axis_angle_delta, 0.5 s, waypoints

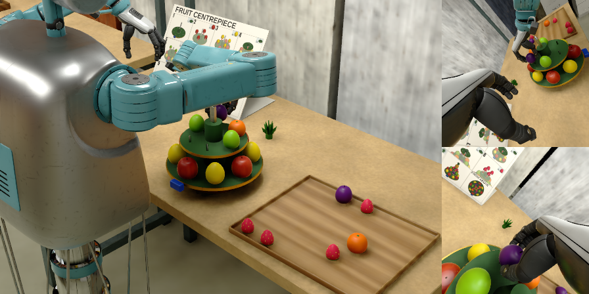R 502 -20 1032, 0 0 -100, 99 -12 0, 37, tips 15 20 124, 22 71 125, 4 72 125. L 459 237 1142, 0 0 -100, -53 85 -1, 70, tips 15 -4 125, 21 -89 125, 4 -90 126. Base. Camera -697 -1176 1897, 62 60 -51, 69 -73 -2

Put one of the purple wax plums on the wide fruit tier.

right position: 0.0 0.0 -1.6; gripper: 2.2; thumb: 0.2 2.0 -0.4; index: -0.1 -1.3 -0.3; middle: 0.0 -0.8 -0.2
left position: 0.0 0.0 0.0; gripper: 7.0; thumb: 0.0 0.0 0.0; index: 0.0 0.0 0.0; middle: 0.0 0.0 0.0
base: 0.0 0.1 0.0
